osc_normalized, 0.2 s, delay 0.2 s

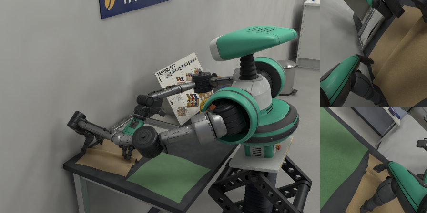R 481 183 858, 5 -1 -100, 4 100 -1, 96, tips 15 -12 123, 23 106 124, 6 106 125, -10 41 66, -21 39 59. L 674 249 856, 31 -1 -95, 5 100 0, 96, tips 15 13 123, 24 -105 124, 6 -106 126, -10 -40 66, -21 -39 59. Base. Camera -283 1263 1676, 46 -78 -42, -87 -49 -3

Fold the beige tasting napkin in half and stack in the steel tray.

[-0.001, 0.059, 0.004, -0.001, 0.000, 0.011, -0.42, 0.000, 0.053, 0.000, 0.006, -0.048, 0.000, 0.000, -0.046, 0.000, 0.000, 0.000, 0.000, 0.000, 0.000, 0.000, 0.002, -0.042, 0.004, 0.000, 0.000, 0.011, -0.40, 0.000, -0.049, 0.001, 0.000, 0.047, 0.000, 0.000, 0.055, -0.001, 0.000, 0.000, 0.000, 0.000, 0.000, 0.000, 0.000, 0.000, 0.000]
